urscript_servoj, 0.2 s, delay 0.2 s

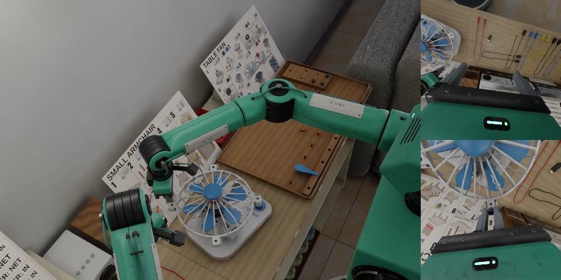R joints 93 -1 -90 57 -88 92 -151, 684 85 229, 0 0 -100, -50 87 0, 13. L joints 106 56 -76 100 105 -115 49, 537 335 428, 0 0 -100, 0 100 0, 110. Torso joints 604. Base. Camera 140 598 1322, 37 -53 -76, -87 -47 -10
servoj([1.6268, -0.0208, -1.5625, 0.9984, -1.5292, 1.6049, -2.6437]) # right
rq_move(224) # right
servoj([1.8574, 0.9786, -1.3227, 1.7514, 1.8361, -2.0106, 0.8537]) # left
rq_move(0) # left
set_torso([0.604])
set_base([0.000, 0.000, 0.0000])

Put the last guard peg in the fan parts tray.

servoj([1.6341, -0.0203, -1.5585, 0.9981, -1.5249, 1.6127, -2.6443]) # right
rq_move(254) # right
set_base([0.000, 0.000, -0.0001])
